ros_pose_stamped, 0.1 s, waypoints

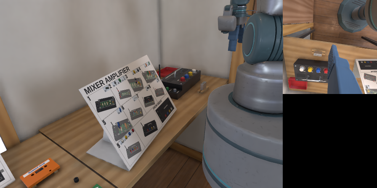R 262 -324 1070, 0 0 -100, 0 100 0, 90. Base. Camera -97 562 1282, 68 -59 -43, -68 -73 -7
pose: {position: {x: 0.2617, y: -0.3243, z: 1.0702}, orientation: {x: 0.000, y: -1.000, z: -0.001, w: 0.001}}
gripper: {position: 0.0900}
base: {forward: 0.0000, left: 0.0000, turn_left: 0.000}

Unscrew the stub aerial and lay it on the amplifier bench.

pose: {position: {x: 0.2613, y: -0.3231, z: 1.0707}, orientation: {x: 0.000, y: -1.000, z: -0.001, w: 0.001}}
base: {forward: 0.0099, left: -0.0258, turn_left: 0.033}
